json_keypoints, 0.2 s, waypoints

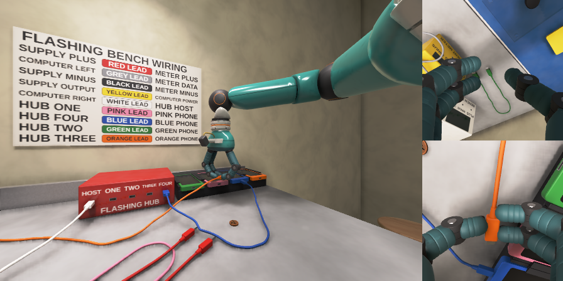R 442 -384 70, 0 0 -100, 100 9 0, 7, tips 0 -13 129, 12 10 130, -12 11 130. L 336 436 235, 19 9 -98, -44 90 0, 24, tips 0 21 146, 12 -20 147, -12 -20 147. Base. Head -45 0. Camera 163 -64 187, 71 -71 0, -71 -71 0
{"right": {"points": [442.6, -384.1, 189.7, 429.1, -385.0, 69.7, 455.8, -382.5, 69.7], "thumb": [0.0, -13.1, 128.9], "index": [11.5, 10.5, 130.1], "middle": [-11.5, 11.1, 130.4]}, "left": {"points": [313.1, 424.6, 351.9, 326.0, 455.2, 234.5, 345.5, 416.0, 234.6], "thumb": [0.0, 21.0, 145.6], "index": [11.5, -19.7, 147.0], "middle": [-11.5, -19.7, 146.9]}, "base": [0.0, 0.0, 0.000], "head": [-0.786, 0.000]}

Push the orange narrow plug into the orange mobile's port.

{"right": {"points": [435.0, -409.0, 190.8, 425.0, -409.8, 70.8, 444.9, -407.5, 70.8], "thumb": [0.0, -6.5, 125.3], "index": [11.5, 5.1, 127.6], "middle": [-11.5, 5.4, 127.7]}, "left": {"points": [313.7, 424.7, 352.0, 325.9, 455.1, 234.5, 345.5, 416.1, 234.6], "thumb": [0.0, 20.3, 145.5], "index": [11.5, -19.5, 145.9], "middle": [-11.5, -19.6, 147.0]}, "base": [-0.4, 0.2, 0.000], "head": [-0.780, 0.000]}
